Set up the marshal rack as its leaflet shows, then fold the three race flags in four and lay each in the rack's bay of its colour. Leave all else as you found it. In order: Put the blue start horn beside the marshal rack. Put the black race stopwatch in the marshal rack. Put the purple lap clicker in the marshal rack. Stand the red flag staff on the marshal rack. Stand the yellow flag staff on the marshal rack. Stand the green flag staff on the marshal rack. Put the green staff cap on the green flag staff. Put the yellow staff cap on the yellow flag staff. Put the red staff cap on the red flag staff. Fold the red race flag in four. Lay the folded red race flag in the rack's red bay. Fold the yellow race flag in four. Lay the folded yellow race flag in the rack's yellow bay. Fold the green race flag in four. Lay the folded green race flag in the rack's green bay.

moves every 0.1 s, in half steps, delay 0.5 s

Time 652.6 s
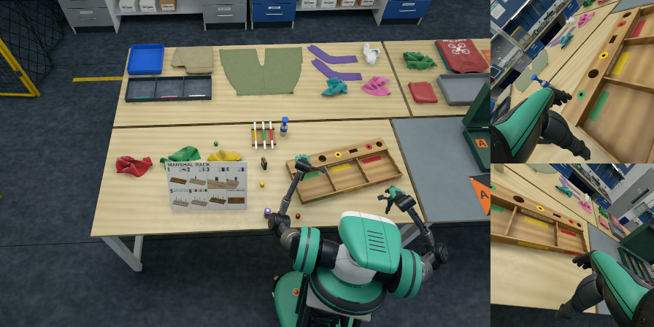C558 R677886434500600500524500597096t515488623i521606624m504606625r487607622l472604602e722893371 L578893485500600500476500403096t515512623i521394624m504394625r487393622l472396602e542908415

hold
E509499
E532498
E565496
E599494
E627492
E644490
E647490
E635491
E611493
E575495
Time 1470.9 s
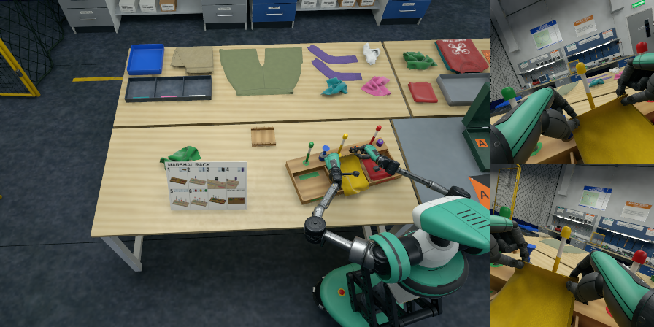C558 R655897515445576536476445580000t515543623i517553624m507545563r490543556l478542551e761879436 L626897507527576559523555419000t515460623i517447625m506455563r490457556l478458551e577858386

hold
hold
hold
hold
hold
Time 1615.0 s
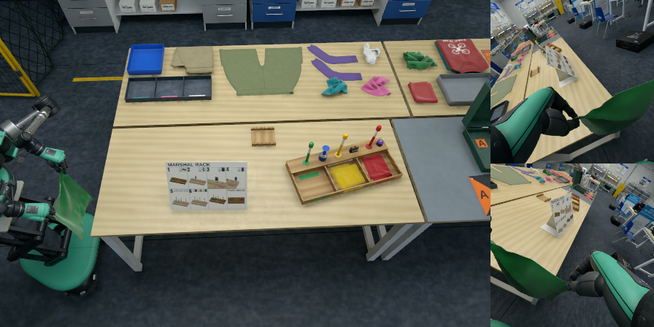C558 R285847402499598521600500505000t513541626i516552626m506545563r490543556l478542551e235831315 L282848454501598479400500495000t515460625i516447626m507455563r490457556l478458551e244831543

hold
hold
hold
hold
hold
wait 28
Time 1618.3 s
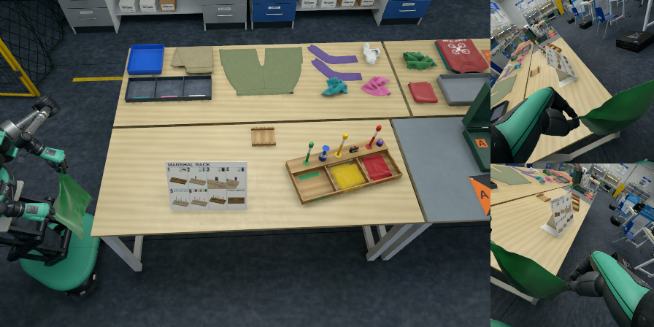C558 R285847402499598521600500505000t513541626i516552626m506545563r490543556l478542551e235831315 L282848454501598479400500495000t515460625i516447626m507455563r490457556l478458551e244831543

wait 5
R496502500500496500500 L492502500500498500500
R494506502500494500500 L486504501500496500500
R494506502500494500500 L482506501500494500500
R494506502500494500500 L482504503500492500500
R494506502500494500500 L480506503500492500500
R494508502500494500500 L482508501500494500500
R496516500 L488518499
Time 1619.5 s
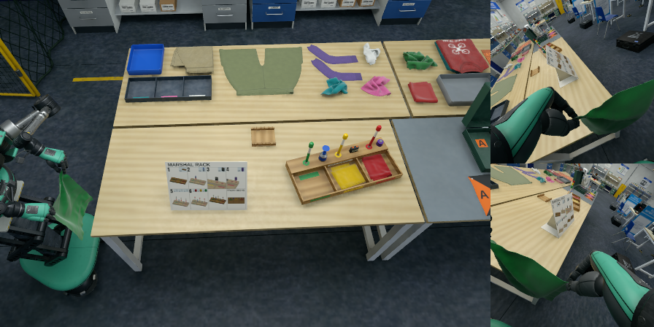C558 R285848402499598521600500506000t513541626i516552626m506545563r490543556l478542551e234831314 L281848454501598479400500494000t515460625i516447626m507455563r490457556l478458551e244831543

R498528500 L494528500
R500536500 L498536502502500502500
R500538500 L502538502
R500538498 L500538502500500500500
R500538498 L498538500
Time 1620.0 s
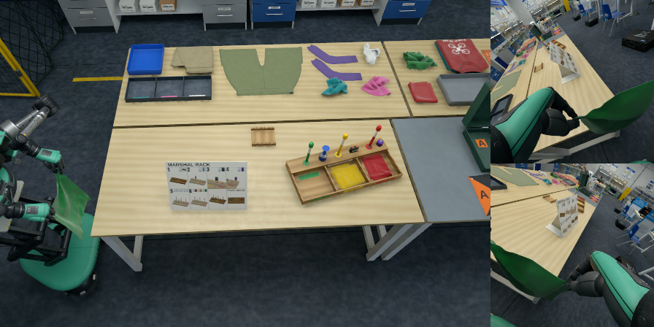C558 R283850402498598521599500512000t513541626i516552626m506545563r490543556l478542551e233832314 L277850454503598479401500488000t515460625i516447626m507455563r490457556l478458551e244831543

R500538500 L498536500e492510508
R504534500 L502534498
R516522501 L518522501
R528512499500502500500 L536510502500502500500
R538504500 L546504502
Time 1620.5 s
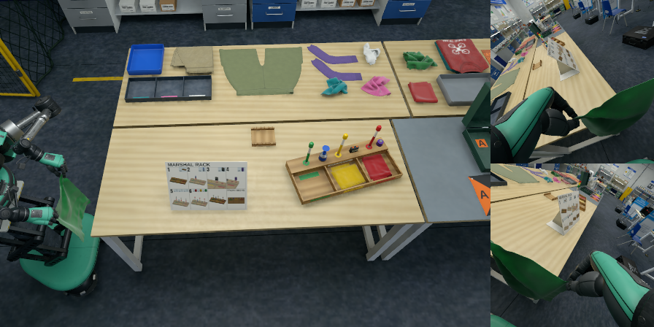C558 R283859402498598520599500512000t513541626i516552626m506545563r490543556l478542551e230835312 L277859455502598479401500488000t515460625i516447626m507455563r490457556l478458551e243835544

R540504502500504500500 L548504502500502500500
R540502504 L546502502500504500500
R540502504 L544502504
R540502502500504498500e521498511 L544502502
R540502502e519496511 L546502502500502498500e506502494
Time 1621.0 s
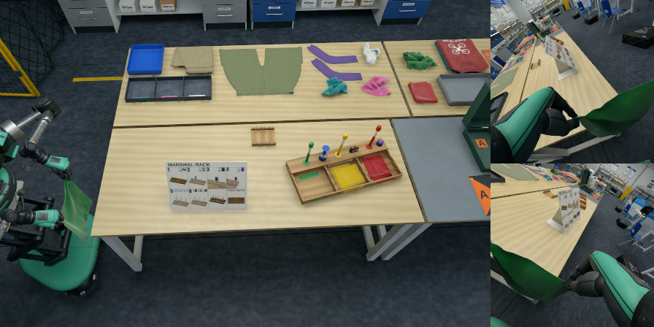C558 R287865402498598520599500511000t513541626i516552626m506545563r490543556l478542551e230837312 L281865455502598479401500489000t515460625i516447626m507455563r490457556l478458551e242837545

R542502502 L546502500498504498500e506500494
R542502504500502500500 L548500502e504498494
R544512502500504498500 L548512502500502498500
R548514504 L552514503500502496500
R548522502500502494500 L552522503500502496500
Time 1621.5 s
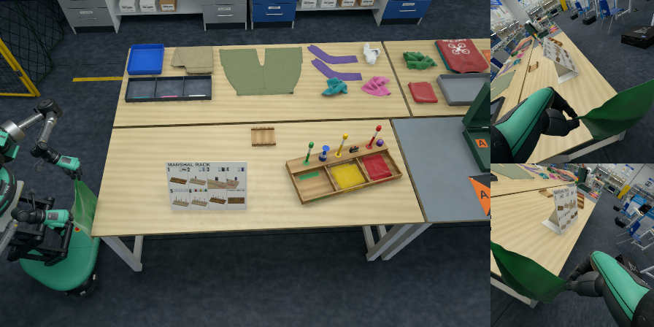C558 R297866403498598520600500508000t513541626i517552626m506545563r490543556l478542551e236838315 L293866455501598479400499491000t515460625i516447626m507455563r490457556l478458551e244839544

R550520503500502494500 L554520503500502494500
R550520501500502494500 L554520505500502494500
R548520500500502494500 L550522505500500494500
R544522500 L544524502500500494500
R540524500502500496500 L538524502
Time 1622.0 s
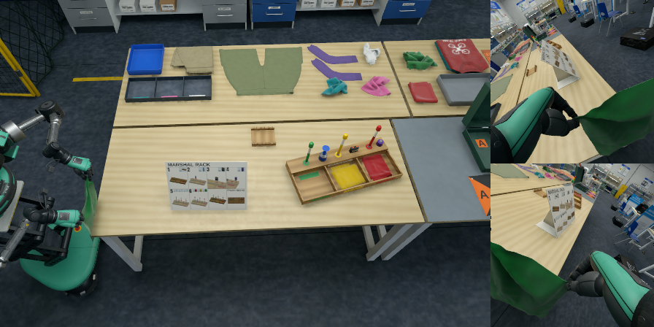C558 R309869404500598521600499507000t513541626i517552626m506545563r490543556l478542551e242839319 L305869456502598479400501494000t515460625i516447626m507455563r490457556l478458551e246840542

R536526500502500496500 L536526502498500496500
R536528502500500496500 L536526502e506506492
R536526504500502496500e513504513 L536526502500500496500
R536526504500500496500 L538524502
R536524502500500496500 L536526502500500496500
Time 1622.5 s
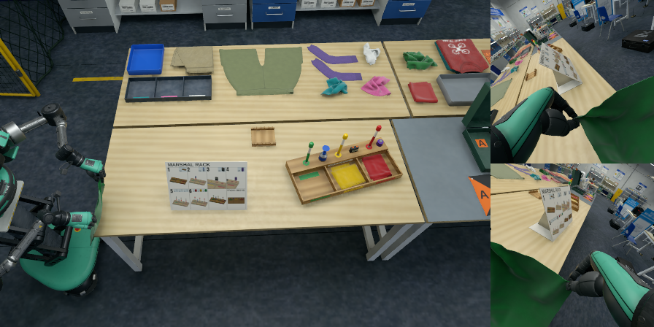C558 R321874404504598521600495505000t513541626i517552626m506545563r490543556l478542551e246842322 L318875457506598480400505495000t515460625i516447626m507455563r490457556l478458551e248844539

R532526502 L532526504
R520516501500502498500 L522516503
hold
R500498500500500498500
hold
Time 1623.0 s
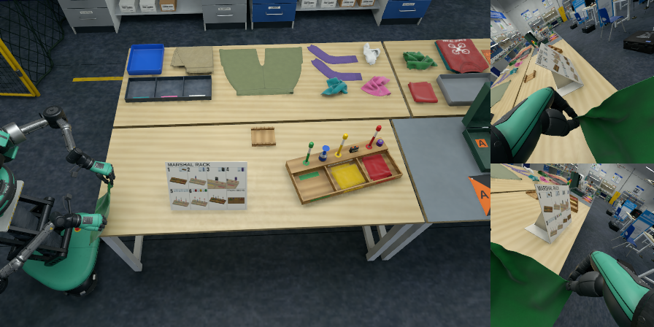C558 R331881404507597521600492505000t513541626i517552626m506545563r490543556l478542551e249844325 L328881457508598480400507495000t515460625i516447626m507455563r490457556l478458551e250845537

L498500500
hold
hold
L500500500
hold
